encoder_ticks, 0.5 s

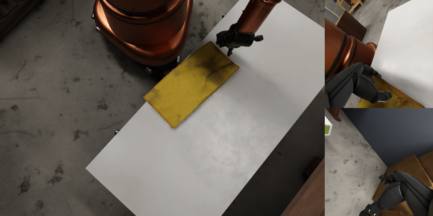R joints -9 47 -19 134 4 -37 -10, 427 -168 709, -1 0 -100, 100 0 -1, 81, tips 13 -10 103, 18 89 104, 3 90 105, -11 90 102. L joints 97 65 14 100 125 -27 25, 28 464 492, 14 21 -97, 44 86 25, 25, tips 12 -13 105, 12 -65 105, 6 -36 62, -9 -34 56. Torso joints 14. Camera 595 685 1678, -18 -20 -96, -66 75 -3
1945,2586,1834,3568,2095,1622,1934,81,13,-10,103,18,89,104,3,90,105,-11,90,102,3154,2790,2209,3188,3468,1744,2329,25,12,-13,105,12,-65,105,6,-36,62,-9,-34,56,14

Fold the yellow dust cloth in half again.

1946,2587,1834,3569,2094,1621,1934,81,13,-10,103,18,89,104,3,90,105,-11,90,102,2840,2793,1779,3299,3368,2211,2356,21,13,-16,104,12,-63,105,5,-36,62,-8,-34,56,14
